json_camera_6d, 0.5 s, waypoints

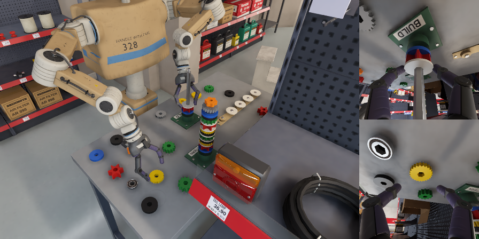R -94 185 859, 43 82 37, 50 -56 67, 74, tips 0 -46 146, 0 45 147. L 40 -77 1103, 14 97 20, 96 -18 22, 54, tips 0 35 146, 0 -36 147. Base. Camera 754, 1 -76 -65
{"right": {"position": [-0.094, 0.185, 0.859], "rotation": [-0.757, 0.100, 0.646, 0.495, -0.557, 0.667], "gripper": 0.074, "thumb": [0.000, -0.046, 0.146], "index": [0.000, 0.045, 0.147]}, "left": {"position": [0.040, -0.077, 1.103], "rotation": [-0.253, -0.157, 0.955, 0.958, -0.180, 0.224], "gripper": 0.054, "thumb": [0.000, 0.035, 0.146], "index": [0.000, -0.036, 0.147]}, "base": [0.000, 0.000, 0.000]}

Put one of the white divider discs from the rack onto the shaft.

{"right": {"position": [-0.094, 0.186, 0.859], "rotation": [-0.758, 0.100, 0.645, 0.495, -0.556, 0.667], "gripper": 0.074, "thumb": [0.000, -0.046, 0.146], "index": [0.000, 0.045, 0.147]}, "left": {"position": [0.040, -0.077, 1.103], "rotation": [-0.252, -0.157, 0.955, 0.958, -0.180, 0.224], "gripper": 0.065, "thumb": [0.000, 0.041, 0.146], "index": [0.000, -0.042, 0.147]}, "base": [0.000, 0.000, 0.000]}
